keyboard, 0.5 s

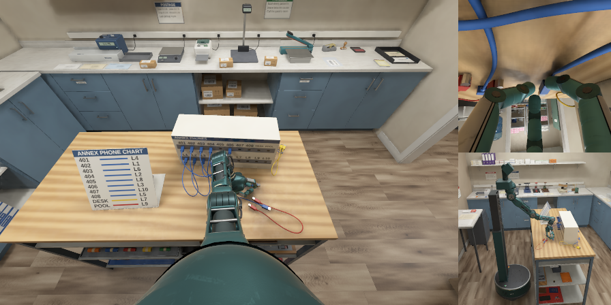R 109 781 431, 70 70 14, 22 -40 89, 16, tips 0 -8 152, 22 13 153, -14 8 152. Base. Head 0 50. Camera 806, 0 76 64, 100 0 0

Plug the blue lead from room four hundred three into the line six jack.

> x6 index -9 -5 -4
